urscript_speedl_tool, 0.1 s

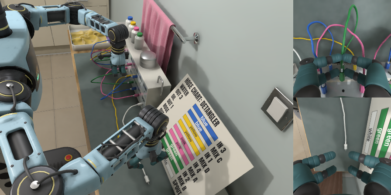R 65 679 385, 0 100 0, 94 0 34, 24, tips 19 -20 109, 19 20 109, -19 20 109, -19 -20 109. L -70 692 858, 0 100 0, -27 0 96, 0, tips 19 6 110, 19 -7 110, -19 -13 109, -19 12 109. Base. Camera 1590, 7 69 72, 99 -10 0

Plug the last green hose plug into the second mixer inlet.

speedl(in_tool([0.000, 0.000, 0.000, 0.00, 0.00, 0.00]), a=5) # right
rq_move(200) # right
set_thumb([0.000, 0.000, 0.000]) # right
set_index([0.000, 0.000, 0.000]) # right
set_middle([0.000, 0.000, 0.000]) # right
set_ring([0.000, 0.000, 0.000]) # right
speedl(in_tool([-0.051, 0.006, 0.000, 0.00, 0.00, 0.00]), a=5) # left
rq_move(255) # left
set_thumb([0.000, 0.000, 0.000]) # left
set_index([0.000, 0.000, 0.000]) # left
set_middle([0.000, 0.000, 0.000]) # left
set_ring([0.000, 0.000, 0.000]) # left
set_base([0.000, 0.000, 0.00])
